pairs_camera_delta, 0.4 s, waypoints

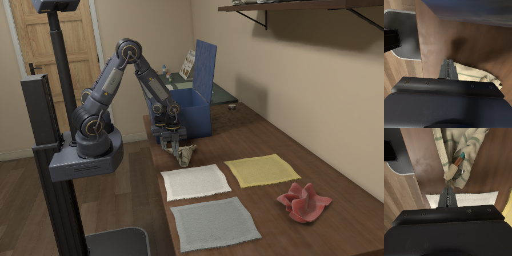R -76 117 1606, 8 94 34, 97 -14 17, 2. L -150 100 1833, 8 94 33, 97 -15 17, 2. Base. Camera 711, -8 -94 -33

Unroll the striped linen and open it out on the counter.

R: position x=+1 y=+0 z=+0 rotation rx=+0.0 ry=+0.7 rz=+0.1 | L: position x=-1 y=+1 z=+1 rotation rx=+0.2 ry=+0.2 rz=+0.1 grip=+14 | base forward=+0 left=+0 turn_left=+0.0
